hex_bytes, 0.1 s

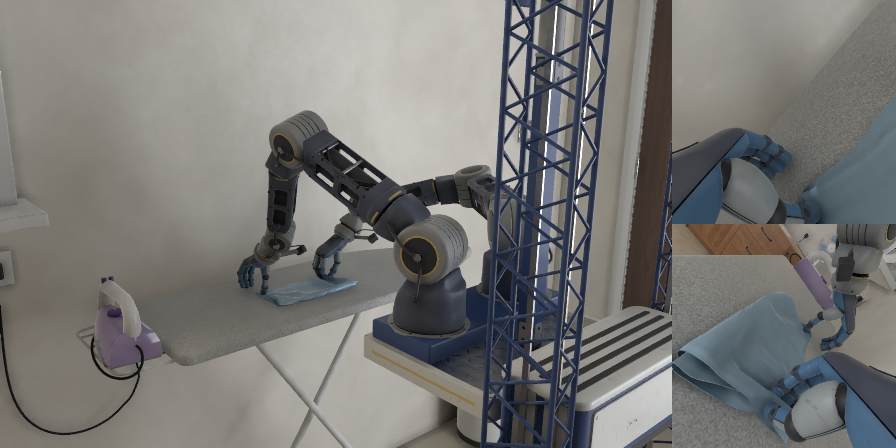R -26 603 1730, -7 100 1, -85 -6 -52, 3, tips 13 34 102, 18 48 104, 4 51 104, -11 49 103. L -217 602 1641, -7 99 7, 68 10 -73, 46, tips 13 -10 104, 17 -69 106, 3 -69 105, -10 -69 102. Camera 1498, 0 25 97, 100 0 0

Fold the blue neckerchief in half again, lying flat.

81280E7F2800800800FFD8008008008008008008007EF8008007EF80080080080080080080065F800800800800800800800800800800800800
